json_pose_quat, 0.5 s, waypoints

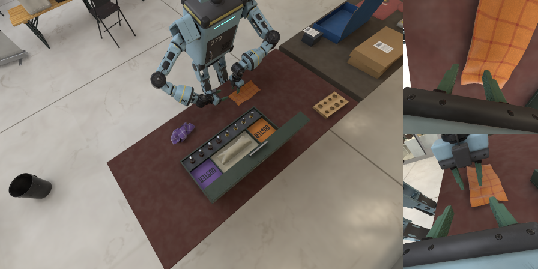R 341 -196 897, 0 91 -42, 100 0 0, 70. L 344 -70 854, 0 0 -100, 100 0 0, 47. Base. Camera 1022 -785 2036, -41 21 -89, 60 79 -9
{"right": {"position": [0.341, -0.196, 0.897], "rotation": [0.381, -0.598, -0.595, -0.379], "gripper": 0.070}, "left": {"position": [0.344, -0.070, 0.854], "rotation": [0.000, -0.706, -0.708, -0.001], "gripper": 0.047}, "base": [0.000, 0.000, 0.000]}

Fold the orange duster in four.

{"left": {"position": [0.337, -0.079, 0.824], "rotation": [-0.006, -0.708, -0.706, -0.005], "gripper": 0.044}}
